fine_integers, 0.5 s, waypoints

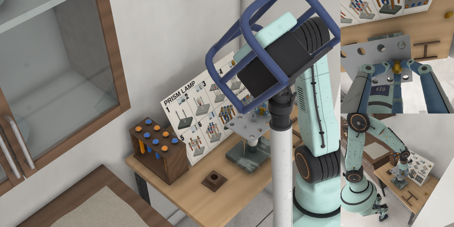R 348 -137 977, 0 0 -100, -53 -85 0, 18, tips 0 -17 146, 14 8 146, -15 9 146. Base. Camera -539 819 2231, 61 -38 -70, -59 -80 -9
34847,-13704,97736,30157,-8648,24,1812,0,-1699,14616,1439,849,14648,-1506,889,14645,0,0,0

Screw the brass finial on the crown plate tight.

34663,-13759,97830,22445,-21971,-106,303,0,-467,14023,-333,97,13668,47,-130,13792,0,5,1
